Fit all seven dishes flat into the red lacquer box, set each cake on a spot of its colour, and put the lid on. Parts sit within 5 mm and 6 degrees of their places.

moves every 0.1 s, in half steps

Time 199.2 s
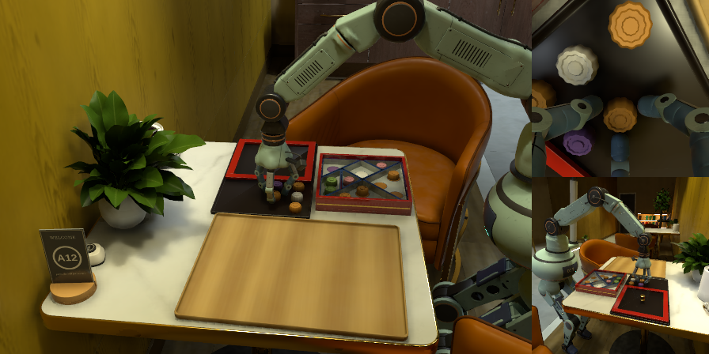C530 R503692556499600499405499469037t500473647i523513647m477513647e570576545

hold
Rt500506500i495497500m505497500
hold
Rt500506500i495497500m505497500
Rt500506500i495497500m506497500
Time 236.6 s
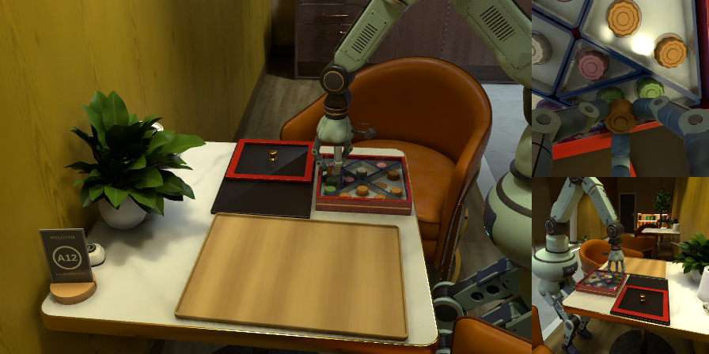C530 R544680567499600499422499438025t500480647i518510647m482511647e592549549

R591500502500476498500
R593500502500474498500
R591500502500474498500
R587500503500476498500
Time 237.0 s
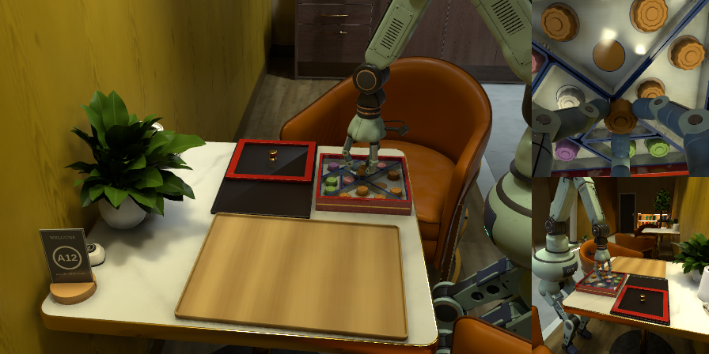C530 R564680568499600499435499424025t500480647i518510646m482511647e601542549

R573506503500480498500
R555514501500484498500
R528522501500490500500
R508524501
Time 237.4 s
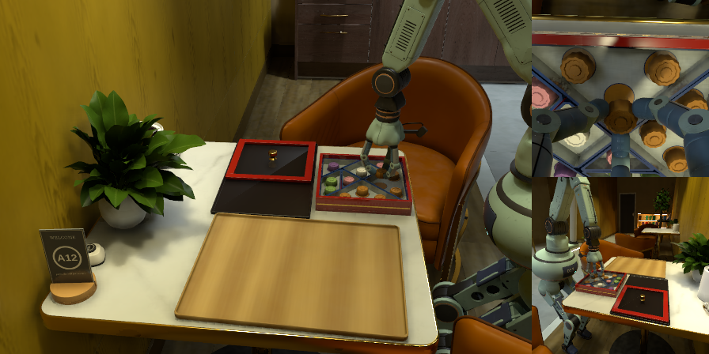C530 R574684568499600499444499417025t500480647i518510646m482511647e603541550

R500516500500500498500
R500506500
hold
hold
R500502500
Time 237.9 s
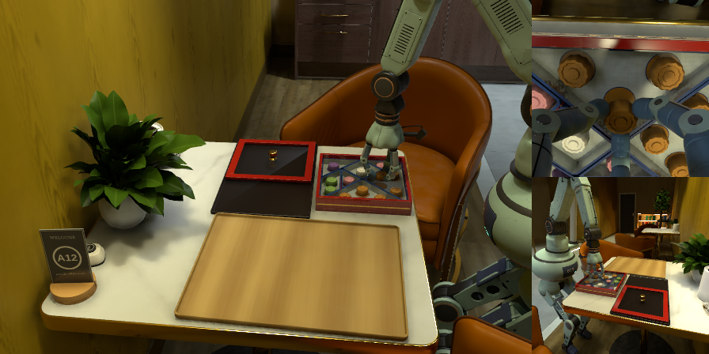C530 R574685568500600500443500417025t500480647i518510646m482511647e602542551

hold
R500504502
R500506502
R500510502
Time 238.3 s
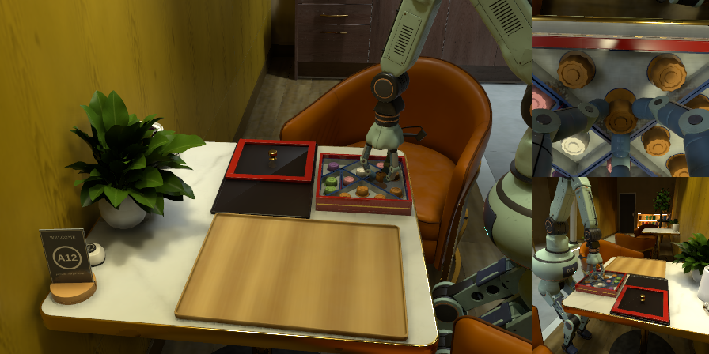C530 R574686568500600500443500418025t500480647i518510646m482511647e601543552

R500510500i493497497
R500510500
R500508500
R500506500
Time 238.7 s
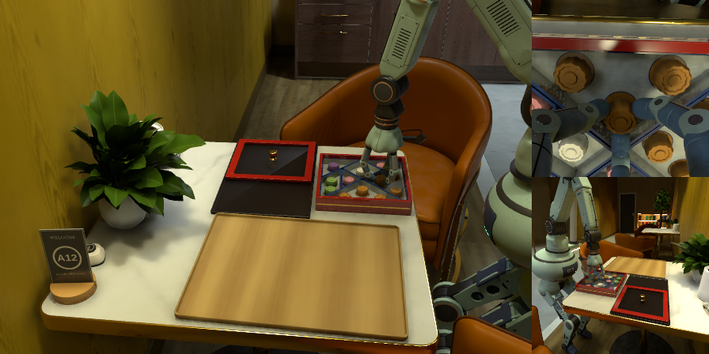C530 R574688569500600500443500418025t500480647i518510647m482511647e599544553

hold
hold
hold
Rt500503499i497498499m504498499
Rt500499500i499500500m501500500
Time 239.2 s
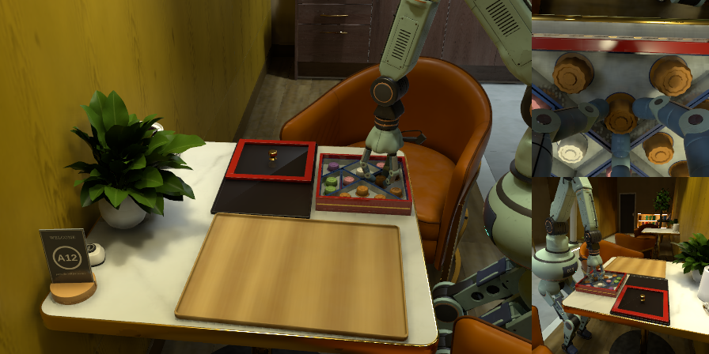C530 R574689569500600500443500418026t500480647i519511647m482511647e599544553

Rt500498500i502501500m498501500
Rt500497500i503502500m497501500
hold
Rt500498500i501500500
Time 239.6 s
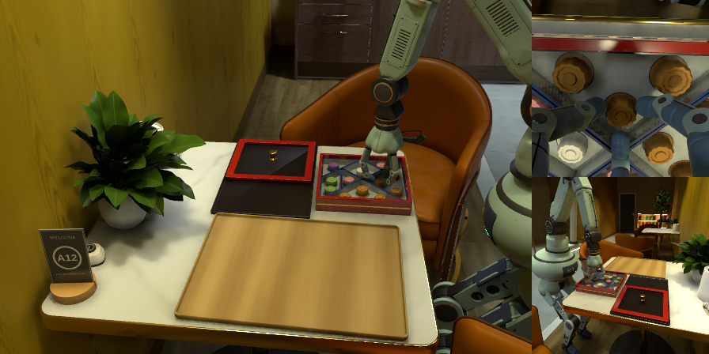C530 R574689569500600500443500418033t500476647i522512647m479512647e599544553

hold
Ri499500500
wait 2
R500488500
R500474500
R493460503500502500500
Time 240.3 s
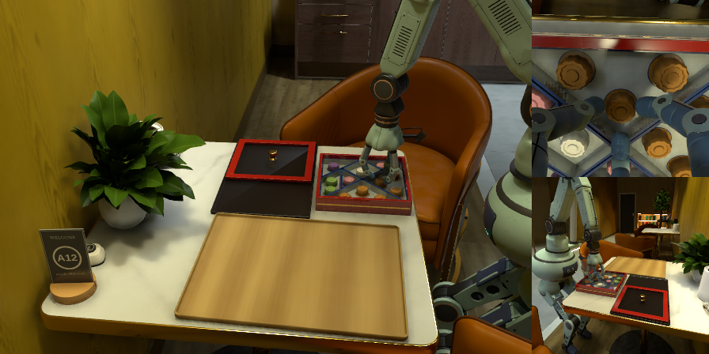C530 R574686569500600500443500418032t500476647i521512647m479512647e601543552

R480454511500508500500
R455470525500516500500
R430488539500522500500
R417498544500526500500
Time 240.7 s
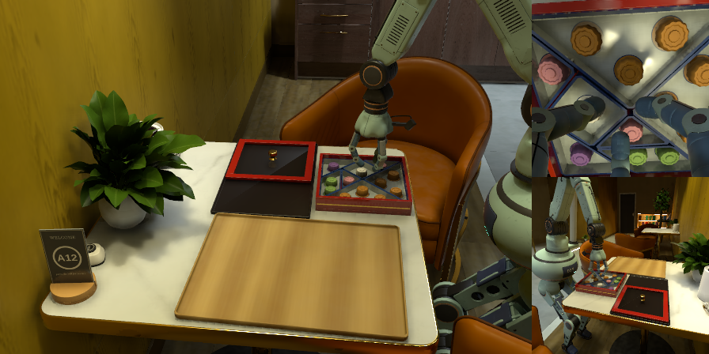C530 R564679573500600500435500424032t500476647i521512647m479512647e602542551

R415500544500526500500
R415500542500526500500
R415500542500526502500
R417498542500526502500
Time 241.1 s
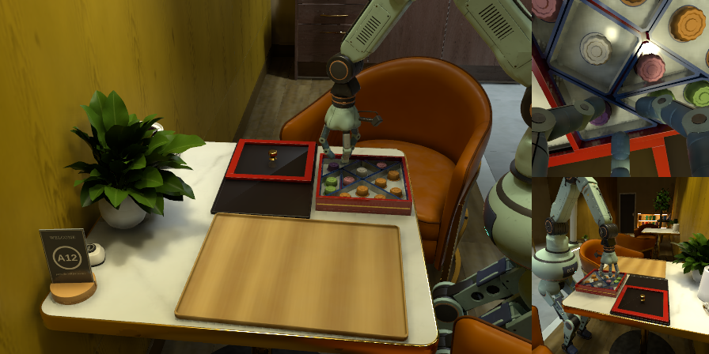C530 R546679583500600499421500439032t500476647i521512647m479512647e594550556

R415498542502526502500
R413502542502528500500
R414504540500526500500
R416502540500526502500
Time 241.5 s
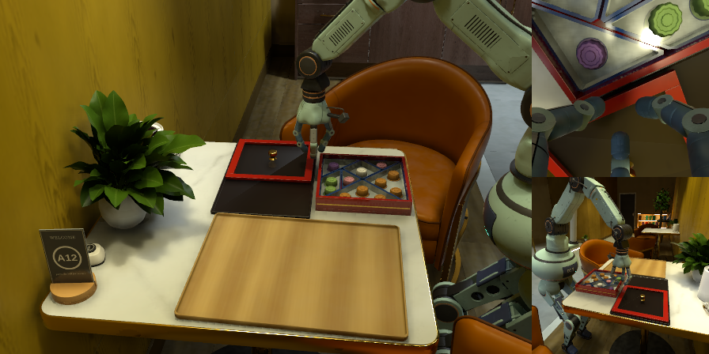C530 R530679591501600500411500454032t500476647i521512647m479512647e585561561

R417500542502526502500
R419498545502526502500
R417500544502526502500
R430504539500522502500
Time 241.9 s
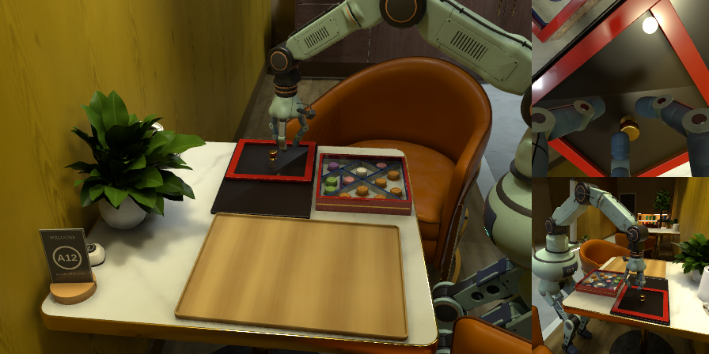C530 R511679600500600500404500472032t500476647i521512647m479512647e577576565

R446508531500518502500
R469518517502510502500
R487526506502504502500
R498518502
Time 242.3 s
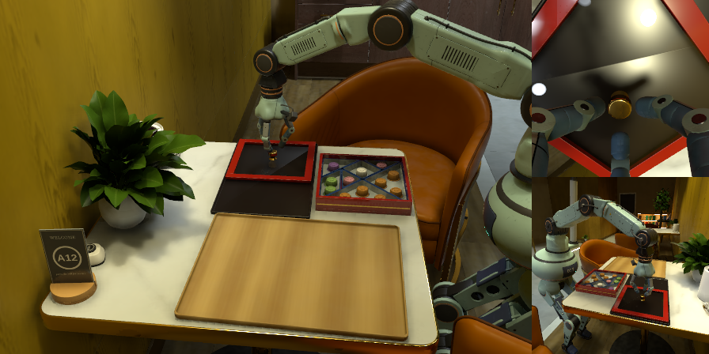C530 R501683606500600500401500483032t500476647i521512647m479512647e573588568

hold
R500500500500500500500
hold
hold
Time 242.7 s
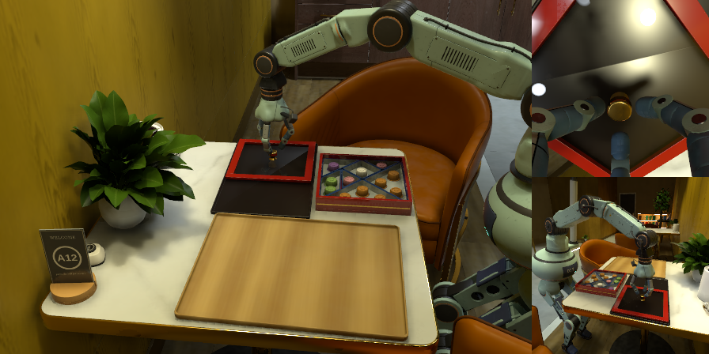C530 R501683606500600500401499484032t500476647i521512647m479512647e573588568

R500504500
R500508500
R500512502
R500516502
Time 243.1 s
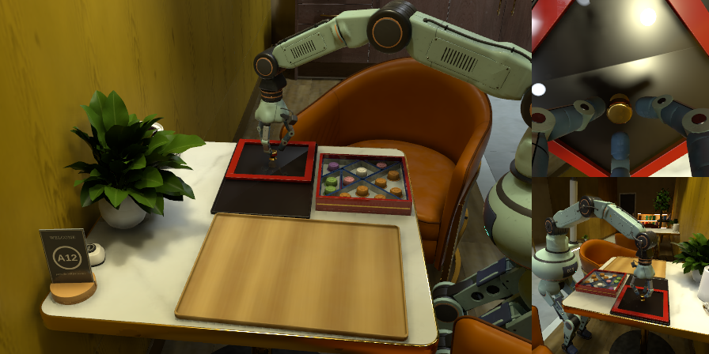C530 R501685606499600500401499483032t500476647i521512647m479512647e572589568

R500518502
R498516502
R498512502
R500508500
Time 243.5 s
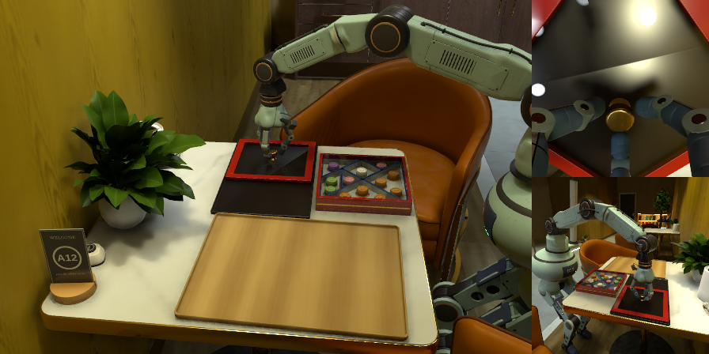C530 R501688606499600500401499483032t500476647i521512647m479512647e572592569

R500504500
R500502500
hold
hold
Rt500506500i495497500m506497500
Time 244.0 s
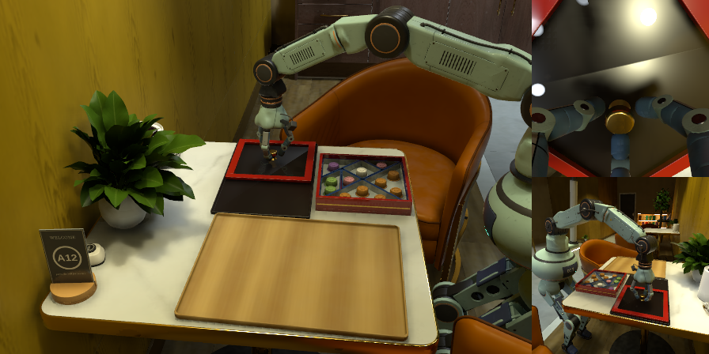C530 R501689606499600500401499483032t500476647i521512647m479512647e572592569

hold
Rt500506499i495497499m506496499
Rt500501499m506496499
Rt500505498i494496497m506496497
Rt500515494i483490491m517490491
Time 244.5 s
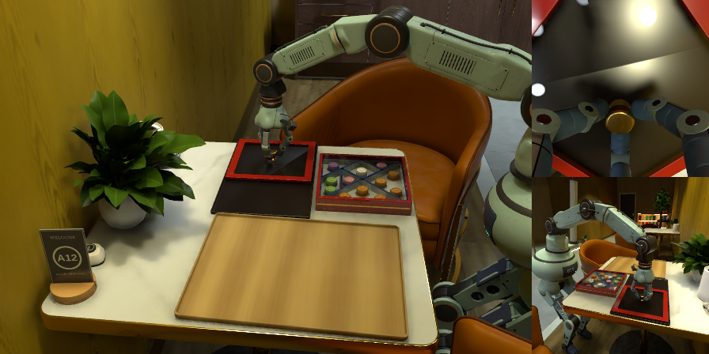C530 R501689606499600500401499483021t500481647i516509647m485509647e572592569

Rt500520491i478487487m522488486
hold
Rt500518491
Rm520488487
R500496500
R500494500
R500490500i478486486m522487485
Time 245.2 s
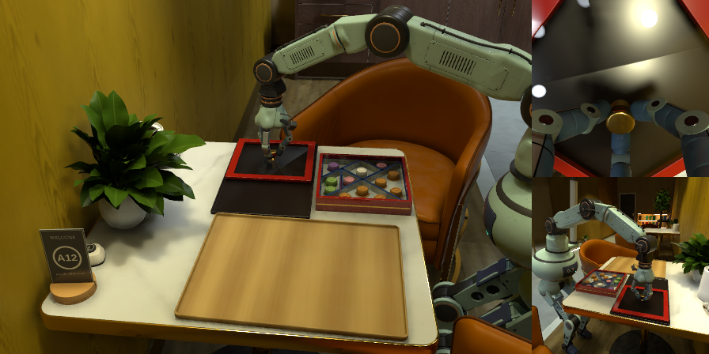C530 R501688606500600500401499483020t500482647i516509646m486509647e572592569

R500488500t500521489i476485484m524485483
R500482498t500523487i473484481m527484480
R500474498t500524487i472483480
R500462500
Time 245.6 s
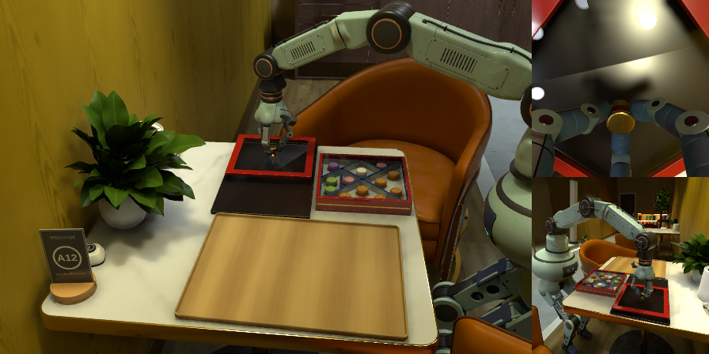C530 R501684606499600500401499483019t500482647i515509646m486509646e572590568

R500456500m527483480
R500456500
R502460498
R518468491
